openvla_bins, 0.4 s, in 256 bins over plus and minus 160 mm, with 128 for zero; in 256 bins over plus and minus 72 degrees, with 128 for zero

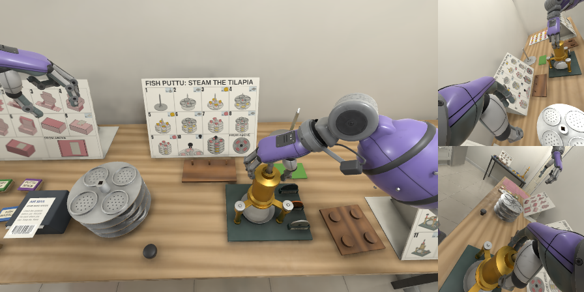R 121 71 483, 1 63 77, -98 -14 13, 59, tips 15 10 124, 24 83 125, 6 84 125, -10 43 56. L -356 -89 426, 0 67 74, -77 48 -43, 52, tips 15 -13 125, 24 -80 125, 6 -80 125, -10 -40 66. Base. Head 0 48. Camera 621, 0 -67 -74

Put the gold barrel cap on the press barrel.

128 128 128 129 174 185 117 128 128 128 128 128 128 128 128 128 128 128 128 128 128 128 128 128 128 138 128 128 128 128 128 128 128 128 128 128 128 128 128 128 128 128 128
